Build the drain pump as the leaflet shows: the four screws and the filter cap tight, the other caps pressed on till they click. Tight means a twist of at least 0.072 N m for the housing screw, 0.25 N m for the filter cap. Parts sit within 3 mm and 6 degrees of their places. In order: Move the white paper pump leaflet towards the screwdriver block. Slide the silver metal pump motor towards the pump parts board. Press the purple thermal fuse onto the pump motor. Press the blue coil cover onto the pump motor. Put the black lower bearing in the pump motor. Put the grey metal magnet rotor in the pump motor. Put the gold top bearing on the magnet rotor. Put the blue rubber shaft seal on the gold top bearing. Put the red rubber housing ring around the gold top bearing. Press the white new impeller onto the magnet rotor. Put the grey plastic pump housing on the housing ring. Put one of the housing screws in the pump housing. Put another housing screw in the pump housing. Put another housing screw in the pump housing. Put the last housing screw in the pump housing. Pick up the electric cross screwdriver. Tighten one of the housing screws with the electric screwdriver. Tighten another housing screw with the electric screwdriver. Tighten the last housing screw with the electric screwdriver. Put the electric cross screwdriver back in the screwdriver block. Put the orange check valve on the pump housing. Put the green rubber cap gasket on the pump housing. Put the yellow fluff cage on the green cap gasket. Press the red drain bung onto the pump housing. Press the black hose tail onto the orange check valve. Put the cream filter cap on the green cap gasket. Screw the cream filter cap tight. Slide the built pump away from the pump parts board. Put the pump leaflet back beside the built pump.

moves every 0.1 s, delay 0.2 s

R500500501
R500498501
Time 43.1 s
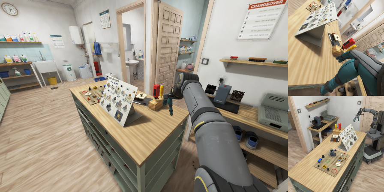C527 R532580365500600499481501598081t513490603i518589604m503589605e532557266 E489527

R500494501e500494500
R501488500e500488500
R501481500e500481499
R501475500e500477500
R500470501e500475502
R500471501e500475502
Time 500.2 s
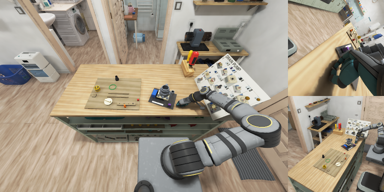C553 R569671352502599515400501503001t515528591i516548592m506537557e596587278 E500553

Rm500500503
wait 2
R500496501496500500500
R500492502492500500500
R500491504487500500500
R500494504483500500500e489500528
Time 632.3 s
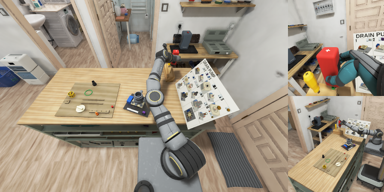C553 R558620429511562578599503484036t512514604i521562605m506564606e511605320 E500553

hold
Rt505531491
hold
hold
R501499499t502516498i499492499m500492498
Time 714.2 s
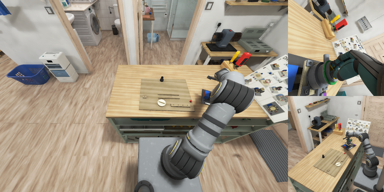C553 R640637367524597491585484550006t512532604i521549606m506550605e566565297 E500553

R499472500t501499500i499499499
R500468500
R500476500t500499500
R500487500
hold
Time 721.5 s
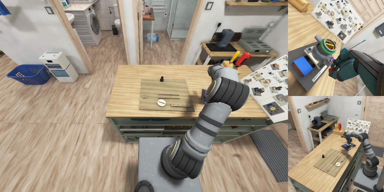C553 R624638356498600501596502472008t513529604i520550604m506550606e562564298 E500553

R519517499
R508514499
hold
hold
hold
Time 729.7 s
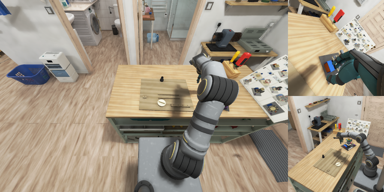C553 R598631379499600500599501516032t513517604i520561606m505561605e554562300 E500553

R446511537501477501500
R447512537501478500500e493513515
R447512536501478500500
R448512535500478500500
R449511534500478500500
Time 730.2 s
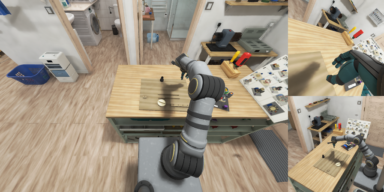C553 R574636395499600500587501549032t513517604i520562606m505561605e550565305 E500553

R454511531500477500500
R461510528501477501500
R468509523501478501500
R473508519501480500500
R472510519501486500500
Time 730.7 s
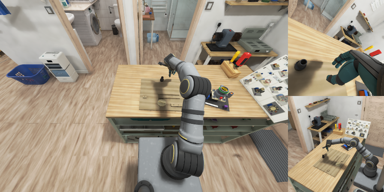C553 R553641409499600499565502576032t513517604i520562606m505561605e546573312 E500553

R471513519
R474517518
R481518514
R490513508
hold
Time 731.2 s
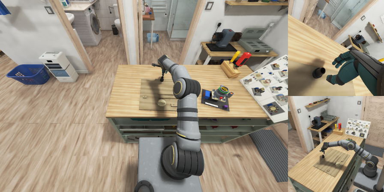C553 R541647418499600499553501585032t513517604i520562606m505561605e542582318 E500553

hold
hold
R500503500500496500500
R501506500500493500500
R501510500500489500500
R502512499500487500500
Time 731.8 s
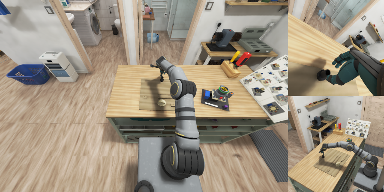C553 R539649419499600500553501585032t513517604i520562606m505561605e541586320 E500553

R501513499500489501500
R501514499
R501515499500497500500
R501515499500499500500
hold
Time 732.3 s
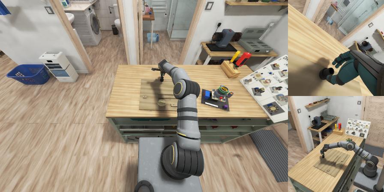C553 R539654419499600499539501592032t513517604i520562606m505561605e544586320 E500553

R500505500
R500501500
hold
hold
R501499500t500503500i500496500m500497500
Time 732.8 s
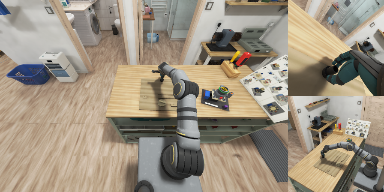C553 R540659419499600499537501593032t513517604i520562606m505561605e544587320 E500553

Rt500505500i500494500m500495500
R501499501i500494500
Rt500504500i500494500m500495500
R501498500t500504500i500494500m500495500
R501495500t500504500i500494500m500495500
R500491500t500499500i500498499m500495500
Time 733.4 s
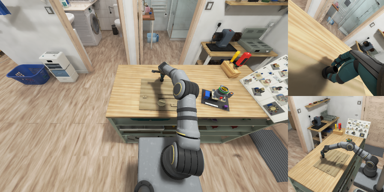C553 R540659419499600499537501593022t513522604i520556606m505557605e544587320 E500553

R500488501t500504499i499497499m500498499
R500484500t501513497i499494498m500496498
R501481500t502521493i498491497m500494496
R501480500t502521493i498490497m499492496
R501481500i498489496m499490496
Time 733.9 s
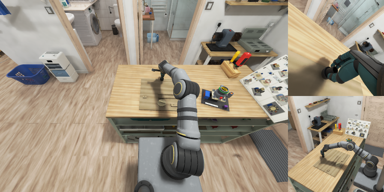C553 R540655419499600499537501593016t513523605i520551605m505552605e544586320 E500553

R501488499
hold
R501498500
hold
hold
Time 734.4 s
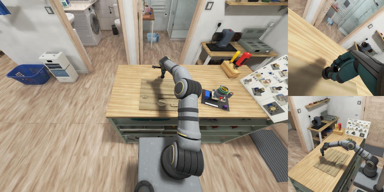C553 R540649419499600499537501593014t513525604i520551605m505552605e544583319 E500553

R507492496e508494496
R516484491
R531478484500502500500
R542477478500504500500
R550479474500507500500
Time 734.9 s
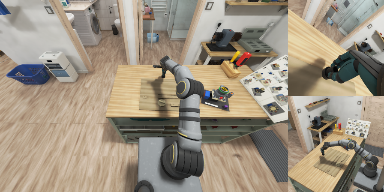C553 R542646418499600499537501593014t513525604i520550605m505552605e547581317 E500553

R554482472500509500500
R557484472499509500500
R558485472499509500500
R558485472499508500500
R557486472500507500500
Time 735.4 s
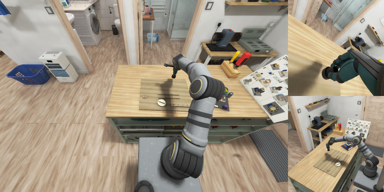C553 R563638407499600500546501589014t513525604i520550605m505552605e555570307 E500553

R557486472500507500500e518489478
R557486471500507500500t501520493m500491496e517491478
R557485470499508499500e516492479
R556485470499508499500
R555486470500507500500
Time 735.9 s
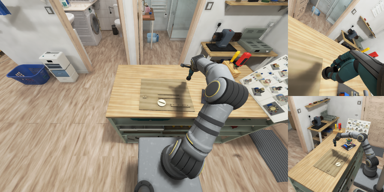C553 R586632396498600500556501583014t513525604i520550605m505552605e562564297 E500553

R555488471500507500500
R557488471500507500500
R558488471499508499500
R558487471500508499500
R558487471500508500500
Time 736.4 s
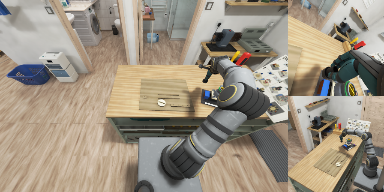C553 R611626383499600500565501576014t513525604i520550605m505552605e569562290 E500553

R557489472500509500500
R554492474500510500500
R548497477500509499500
R542503480500506499500
R534513483
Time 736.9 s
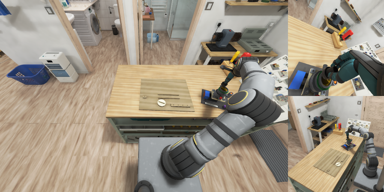C553 R639621369499600500575501566014t513525604i520550605m505552605e576566286 E500553

R526523487e517515496
R517527492
R509526496
R504517499
R501509499
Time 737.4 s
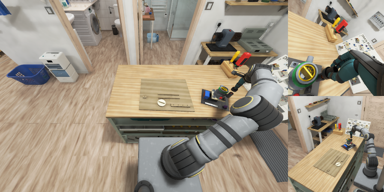C553 R654627362499600500578501562014t513525604i520550605m505552605e583572285 E500553

R500502500
hold
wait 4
R499499500
hold
hold
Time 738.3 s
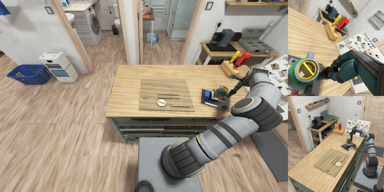C553 R655631361500600500578500562014t513525604i520550605m505552605e584573285 E500553

hold
R499502500
R498503500500500501500
R498504500
R498505500
R499505500
hold
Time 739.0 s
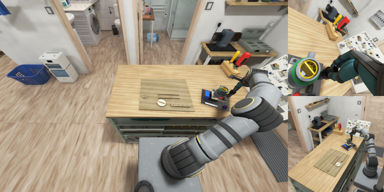C553 R654632361499600500578501562014t513525604i520550605m505552605e584572285 E500553

R500503501t500518493i498491497m500490496
hold
hold
hold
R500500500
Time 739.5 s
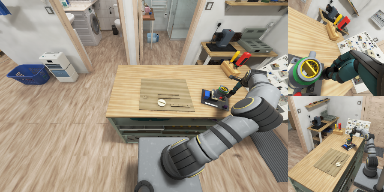C553 R654633362499600500578501562013t512525604i520549605m505552605e584573285 E500553

R501498500
R501497500
R501498501499500499500
R500499501
R499501501
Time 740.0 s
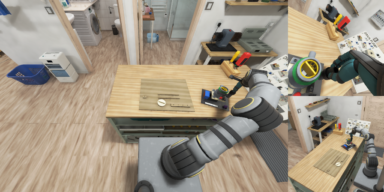C553 R654632361499600500578501562014t512525604i520549605m505552605e584573285 E500553

R499503500500500500500t502521493i499492497
R499503500
R500503500
hold
hold
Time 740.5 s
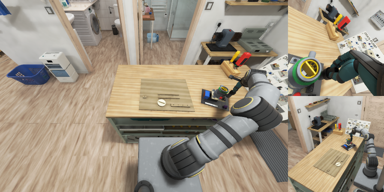C553 R654633361500600499578501562011t511526604i520547605m505552605e584572286 E500553

R500500500
R500498501
R499498501499500499500t503521493i498493498m499489495
R499498502499500498500
R498500502
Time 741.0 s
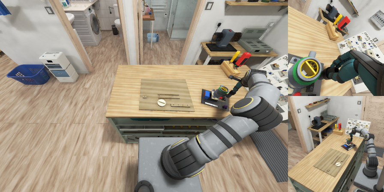C553 R654633361500600499578501562013t511525604i520548605m505553605e583572286 E500553

R498501502
R499503501
R500503501i499491497m500487494
hold
R500501501
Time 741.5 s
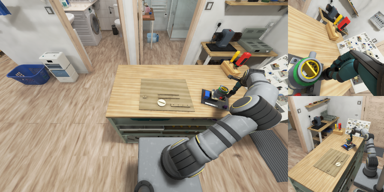C553 R654633362502600499578500562010t513528604i520548605m504552605e583572286 E500553

R499500500
hold
R500500499
Rt501518493i498494497m500487495
R501500499
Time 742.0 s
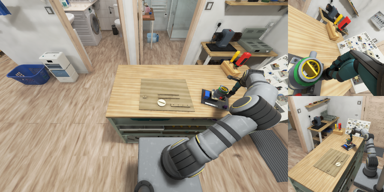C553 R654633362501600499578500562007t514529604i520544604m504552605e583572286 E500553

R501499500
R501499501
R499500502t500516494i498494498m500485493
hold
hold
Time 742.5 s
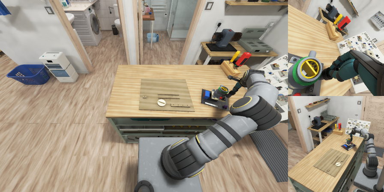C553 R654633362501600499578500562005t514531603i520544604m504553607e583572286 E500553

hold
Rt500513495i499496498m501488494
Rt500505498i500499499m501496498
Rt500501500i500501500m500499500
Rt500500499i500502500m500500499
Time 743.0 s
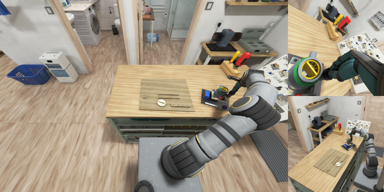C553 R654634362501600499578500562007t514529604i519543604m503553607e583572286 E500553

Rt500499499i500502500m500500499
Ri500503500m500501499
Rt500495500i500508500m500504499
Rt499490501i501516501m501508499
Rt499492501i500513501m502505499
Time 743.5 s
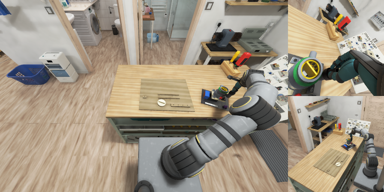C553 R654634362501600499578500562013t514526604i519546604m503557607e583572286 E500553

Ri500507501m502501500
Rt499499500
R500500499
R501500498501500501500
R501500497501500502500
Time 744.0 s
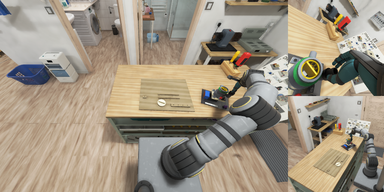C553 R654634362501600499578500562031t513518604i520560605m505561606e583572286 E500553

R501501498501500503500
hold
hold
R500499500
hold
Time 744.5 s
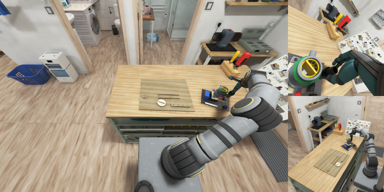C553 R654634361498600500578501562031t513518604i520560605m505561606e584573285 E500553

hold
R500502500
R500505500
R500507500
R500506500
R500504500
hold
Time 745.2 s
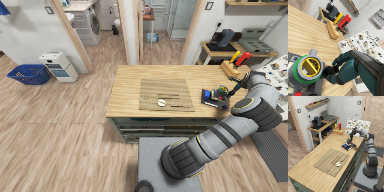C553 R654636361499600500578501562031t513518604i520560605m505561606e584573286 E500553

hold
hold
Rt500503500i500497500m501496499
Rt500505500i500495500m501494499
Ri500495500m500494500
Rt500504500i500495500m500495500
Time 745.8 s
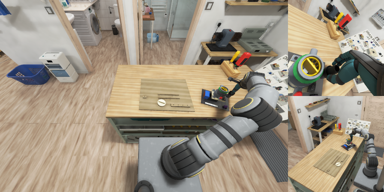C553 R654636361499600500578501562029t513518604i520560605m505560606e584573286 E500553

Rt500504500i500495500m500495500
Rt500501500i500494500m500495500
Rt500502499i500498499m500499499
Rt501510497i500496498m500497498
Rt502517495i499494498m499494497
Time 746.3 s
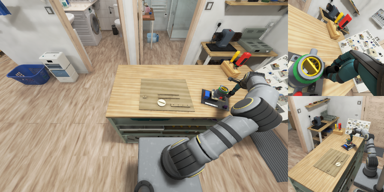C553 R654636361499600500578501562018t513522605i520552606m506552606e584573286 E500553

Rt502518495i499493498m499493497
Ri498491497m499492497
Rt501516495
hold
R500501500
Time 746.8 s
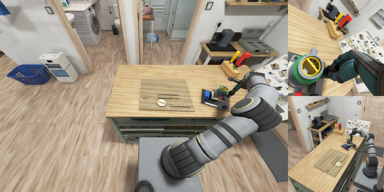C553 R654636361499600500578501562015t513525604i520553605m505552605e584573286 E500553

R500502500
R500504500
R500505500
R500506501
R500507501
R500507501
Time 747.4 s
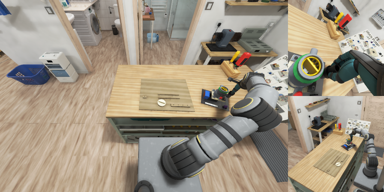C553 R655637361499600500578501562015t513525604i519552605m505552605e585573286 E500553

R500508501
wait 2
R500505500t501514496i499493498m501495498
R500503500t501511497i500495499m501496499
R500502500t500508498i500496499m500498499
R500500500t500506499i500497499m500498500
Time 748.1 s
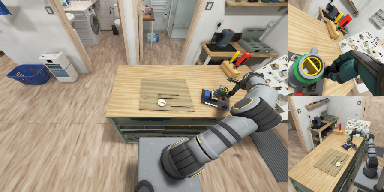C553 R655637361499600500578501562015t512524604i520552605m505552605e585574286 E500553

Rt500505499m500498500
Rt500504499i499497499m500499500
Rt500503500i499498500
hold
Rm500499500
Rt500502499
R500500500
Ri500498499
R500499500
R499498500t501502500
R499497500
R499497501
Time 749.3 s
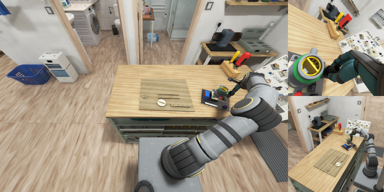C553 R655637361499600500578501562018t512523604i520553605m505553606e584573286 E500553

hold
hold
R500498500
hold
hold
Ri500499500
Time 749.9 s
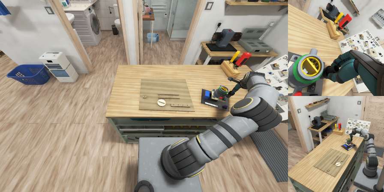C553 R654636361498600500578501562018t513522605i520553605m505553606e584573286 E500553

Rt500501500m500499500
Rt500499500i500501500m500501500
Rt500498500m500502500
Rt500498500i500502500m500503500
Rt500497500i500503500m500503500
Rt500495500i500506500m500507500
Rt500497500
Ri500504500
hold
R499499501
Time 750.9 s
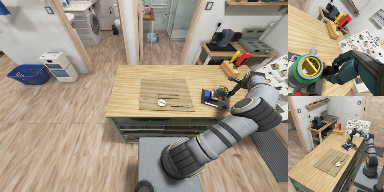C553 R655636361499600500578501562030t512517605i520559605m505560606e584573286 E500553

R499493501
R499485501
R499476500
R500473500
R500480500
R500490500
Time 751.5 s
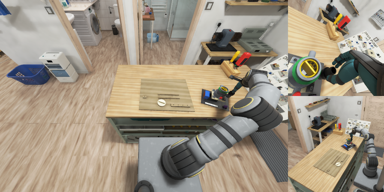C553 R654632361499600500578501562032t512517605i520561605m505562606e583572285 E500553

hold
hold
hold
R489495500t500496500i500505500m500504500
R476492499t500490500i500510500m500510500
R458494499500503500500t500485500i500515500m500514500
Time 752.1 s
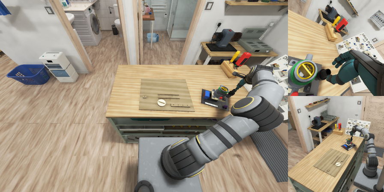C553 R654627361499600500578501562032t512517605i520561605m505562606e583571285 E500553

R445501498500507500500t500483500i500516500m500516499
R438508498500509501500m500512499e461469494
R435511497500510501500e461474495
R435514496499510501500i500502500e462478495
R433516496499509500500e463482496
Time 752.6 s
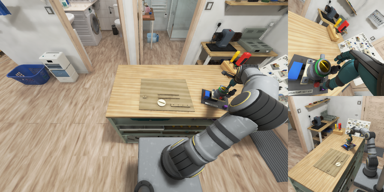C553 R636626360499600500582501557070t512498605i520581606m505580605e571560282 E500553

R433517496499509500500
R433517496500509500500
R433516497500509501500
R433515498500508501500
R434515499499508501500
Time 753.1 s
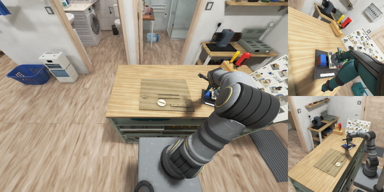C553 R610632358499600500589501546074t512496605i520583606m505583605e555552280 E500553

R435515499499508501500
R434514498500509500500
R432514496500509500500
R432515495500509500500
R434515496499509501500
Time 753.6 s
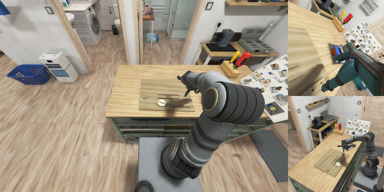C553 R577640357498600501594501533074t512496605i520583606m505583605e546550281 E500553

R437516497499510501500e494509522
R440517498500512501500
R446518498500509500500
R454519498
R465520498
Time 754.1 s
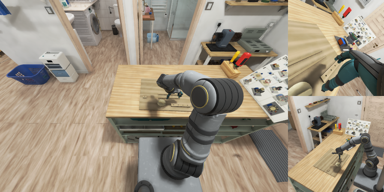C553 R547647355498600501598501518074t512496605i520583606m505583605e542553288 E500553

R475519499
R486513499
R494506500
hold
hold
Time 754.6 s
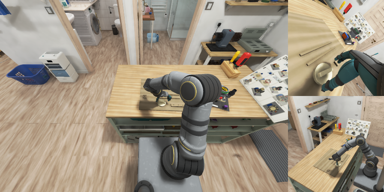C553 R532655354499600501599501514074t512496605i520583606m505583605e538558297 E500553

R501500500
hold
hold
R502500500
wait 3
R502506503
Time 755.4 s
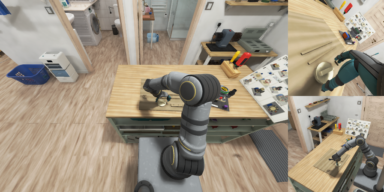C553 R532655354499600501599501514074t512496605i520583606m505583605e538558297 E500553

R502513505
R502517505
R502517503
R502516501
R502515500
